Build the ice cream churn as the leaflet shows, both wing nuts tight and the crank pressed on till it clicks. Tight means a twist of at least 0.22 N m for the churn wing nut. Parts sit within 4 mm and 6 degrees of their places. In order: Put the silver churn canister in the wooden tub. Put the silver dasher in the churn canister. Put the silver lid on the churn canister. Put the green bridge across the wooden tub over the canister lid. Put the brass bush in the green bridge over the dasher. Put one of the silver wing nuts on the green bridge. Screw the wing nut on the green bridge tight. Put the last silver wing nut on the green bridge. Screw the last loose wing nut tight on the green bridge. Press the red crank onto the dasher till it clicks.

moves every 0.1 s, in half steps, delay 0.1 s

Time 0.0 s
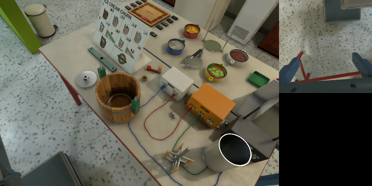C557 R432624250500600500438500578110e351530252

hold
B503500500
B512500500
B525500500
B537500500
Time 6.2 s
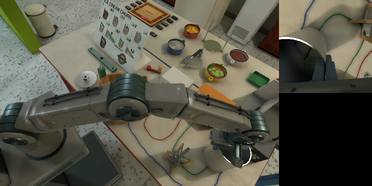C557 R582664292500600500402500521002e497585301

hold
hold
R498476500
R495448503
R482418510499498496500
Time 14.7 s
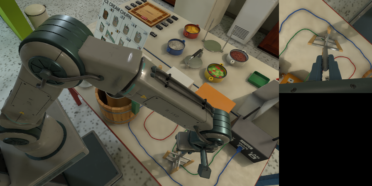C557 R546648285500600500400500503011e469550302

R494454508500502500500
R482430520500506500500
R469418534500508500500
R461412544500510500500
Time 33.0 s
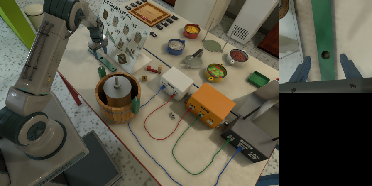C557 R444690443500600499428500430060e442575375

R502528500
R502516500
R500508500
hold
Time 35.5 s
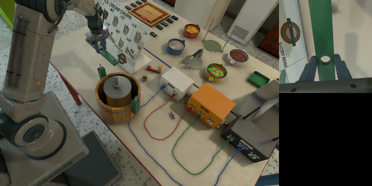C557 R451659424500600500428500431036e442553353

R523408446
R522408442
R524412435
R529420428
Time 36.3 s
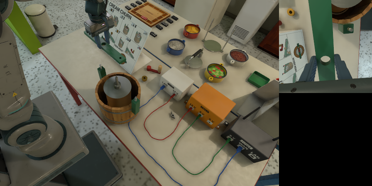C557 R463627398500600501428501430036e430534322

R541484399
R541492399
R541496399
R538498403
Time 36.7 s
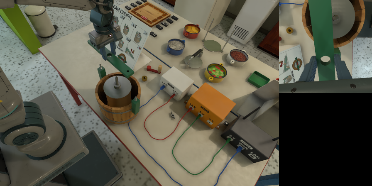C557 R473623373500600501428501430036e422531311

R532504415
R526512433
R516518462
R507520484
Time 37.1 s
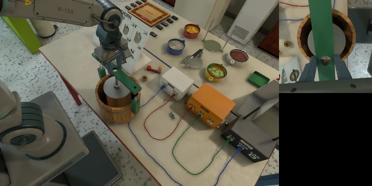C557 R480625357500600501428501430036e417530306

R502512498
R500502500500498500500
hold
hold
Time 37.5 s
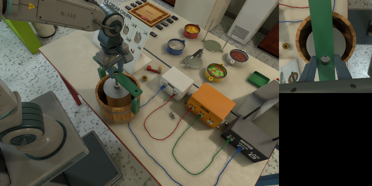C557 R480628356500600501429500430036e418530306

R498518502
R498536502498502500500
R500538502
R500532502
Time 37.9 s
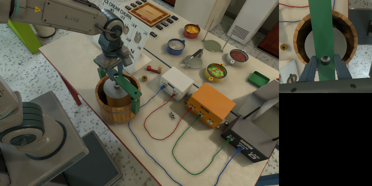C557 R480632356500600500428500430036e420530307

R498530500
R498532500
R500530500
R500524500
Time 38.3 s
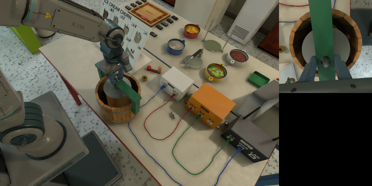C557 R480640356500600500428500430036e424531309

R500512500
hold
hold
R500500500500500500524
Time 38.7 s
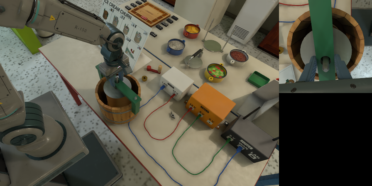C557 R480643356500600500428500430036e426532310

R500496500
R500476500
R502454502
R509434512500504500500
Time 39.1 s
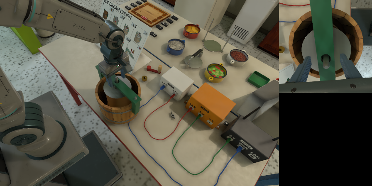C557 R480641356500600500428500430060e425531309

R523428530500512500500
R538444549500522502500
R547468561500530502500
R552484568500536500500
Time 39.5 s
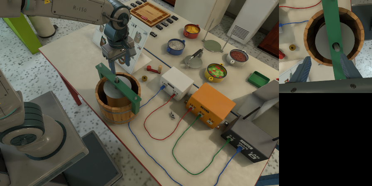C557 R485627362500600500422500437060e424531309

R554492568500536500500
R554498568500536500500
R554506568500536500500
R549524563502536498500
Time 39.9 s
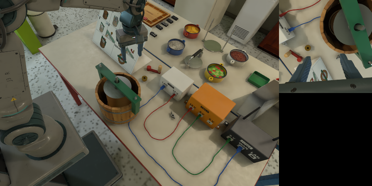C557 R497625379499600499407499463060e438536318

R541544554502536498500
R532562540502536500500
R523576530502536500500
R517582523502534498500
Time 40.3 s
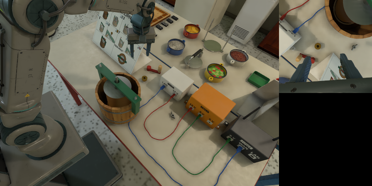C557 R505633389499600500401499486060e449543329

R517582521500534498500
R517582521500536500500
R517582523502536500500
R517582521502536500500
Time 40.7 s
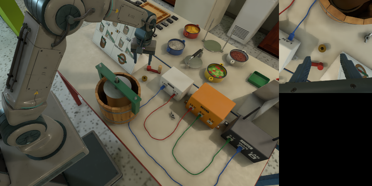C557 R509651394499600499401500513060e456550337

R515582521500536500500
R515582521500534500500
R517578521502534498500
R512570516502528498500
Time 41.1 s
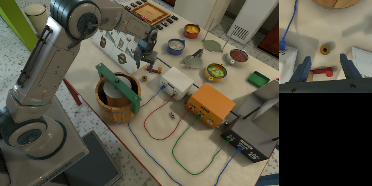C557 R512672399499600500409499542060e462560347

R508560510500520500500
R505544505500510500500
R503528503
R500512500
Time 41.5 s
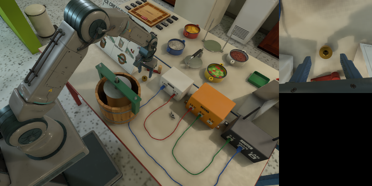C557 R514683402499600500415500553060e466568353

R500504500
hold
hold
R500514500
R500530500
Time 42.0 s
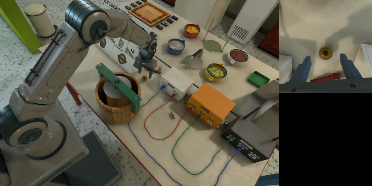C557 R514685402500600500415500553060e466569353

R500538502
R500536500
R500526500
R500518500
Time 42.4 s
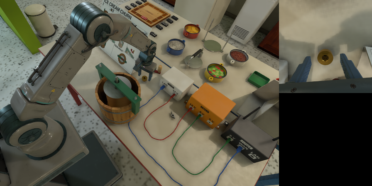C557 R514692402500600500415500553060e468573355

R500508500
hold
R500500498502498500460
R500500500500498500460
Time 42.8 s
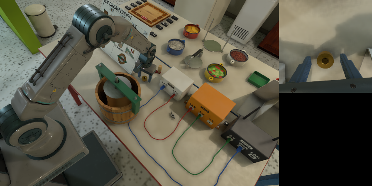C557 R514694402500600500415500553060e469575356

R500500500500500500460
R500500500500500500490
R500498500500500500490
R500498500500500500490
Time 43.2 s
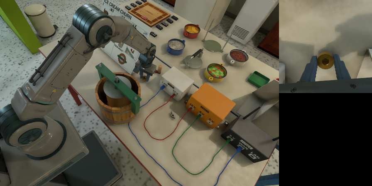C557 R514694402500600500415500553033e469575356

R500500500
hold
hold
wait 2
R500476500
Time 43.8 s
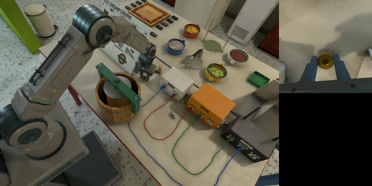C557 R514694402500600500415500553033e469575356

R500450498500502500500
R497422495500510500500
R494406493500516500500
R494396493500518500500
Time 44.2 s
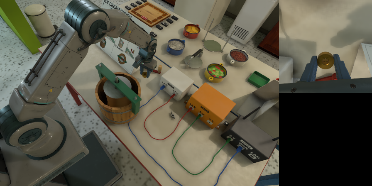C557 R514682401500600500418500557033e466569353

R494394493500520500500
R494394493500520500500
R494394493500518500500
R494396493500518500500
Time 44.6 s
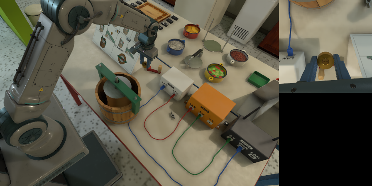C557 R513659400501600501427500568033e458557347

R494396491500520502500
R488398484498520502500
R480402474498518500500
R468412460500518500500
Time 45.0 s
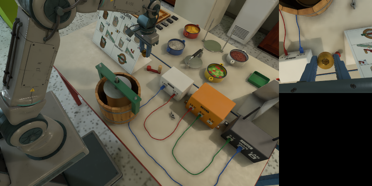C557 R511637397500600500437500578033e450549341

R457424444500520500500
R447444430500520500500
R442464423500518500500
R436482418500518502500
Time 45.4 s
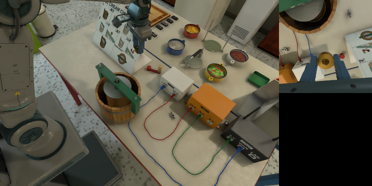C557 R503623386501600501447500585033e439539329

R436494416498518502500
R436500416498518500500
R437502420498518500500
R445508430500516500500
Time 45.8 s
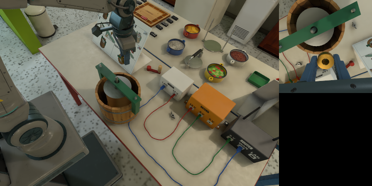C557 R488620366501600500461500592033e425532314

R459516446500512502500
R476520468
R491520488498502500500
R498514498
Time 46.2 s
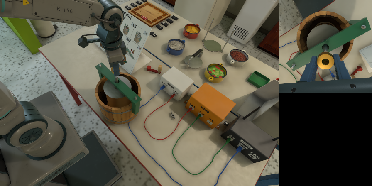C557 R480623356500600501468499595033e416530305

R500506500
hold
hold
R500514500
R500530502502500500500
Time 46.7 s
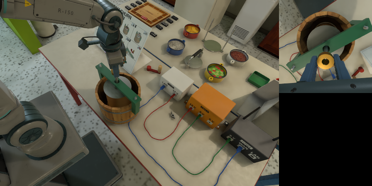C557 R480625356500600500468500595033e417530305

R500540502
R500540502
R500534500
R500524500
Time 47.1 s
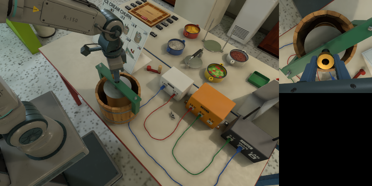C557 R480633356500600501468500595033e419531308

R500512500
hold
hold
hold
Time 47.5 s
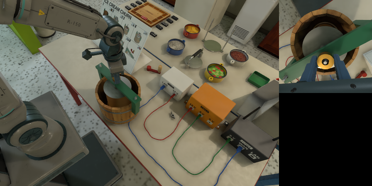C557 R480636356500600501468500595033e421531309

hold
R502500500
R502504500
R502508500
R500510500
R500510500
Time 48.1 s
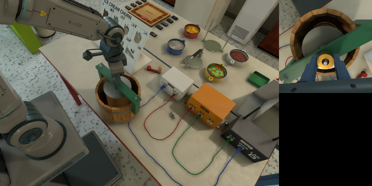C557 R480637356500600501468500595033e421531310

R500510500
R500510500
R500510500
R500508500
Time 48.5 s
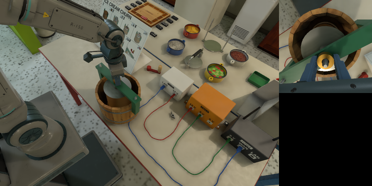C557 R480640356500600501468500595033e422531311

R500506500
hold
R500500500
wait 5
R500500500500500500521
hold
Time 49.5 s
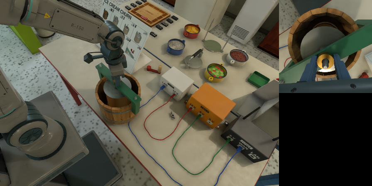C557 R480641356500600501468500595033e423531311

hold
hold
R500488500
R502468498
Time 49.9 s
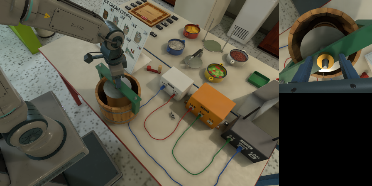C557 R480641356500600500468500595054e423531311

R517452494500504500500
R547448489500514500500
R575462485500522502490
R594484481500528502500
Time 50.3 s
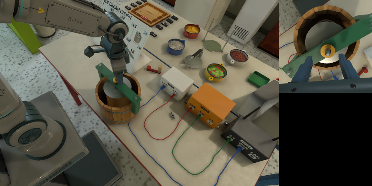C557 R485632355501600501473500596054e421531309

R601506477500534500500
R598524480498536500500
R592542481500534500500
R584560483500534498500
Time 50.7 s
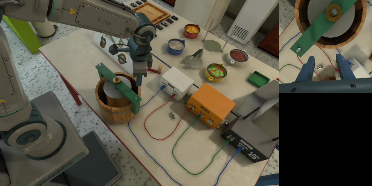C557 R506632351499600500496500600044e434534317

R574572483500536498500
R569578487500536498500
R566582485500534498500
R564582486500534498500
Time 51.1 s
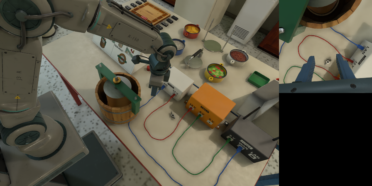C557 R523647348499600500523500597044e450542325

R564582486500534500500
R565582487502534500500
R567582487502534498500
R565580487500534498500
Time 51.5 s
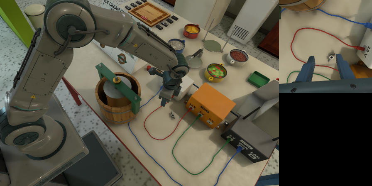C557 R535662345499600500544501590044e466555332

R559576489500532498500
R545570492500526498500
R529556493500516498500
R514538497
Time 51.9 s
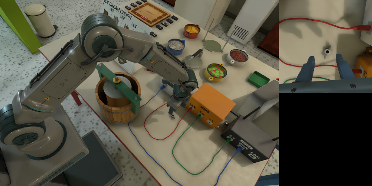C557 R549681343499600500566501575044e479569335

R506522499
R500510500
hold
hold
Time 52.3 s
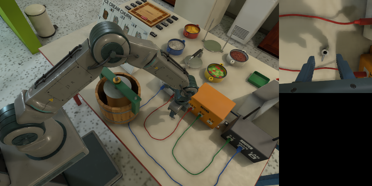C557 R551687342500600500568500573044e482573336

hold
R500514502502498500500
R500528500502494500500
R500536500500494500500
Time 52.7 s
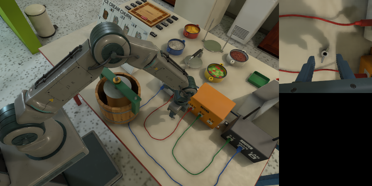C557 R551689342500600501567500574044e482574336

R498534500
R498526500
R500516500
R500508500
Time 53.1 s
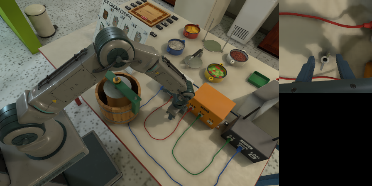C557 R551695342500600500565500576044e485578336

hold
hold
R500500498500500500460
R500500500500500500460
R500500500500500500461
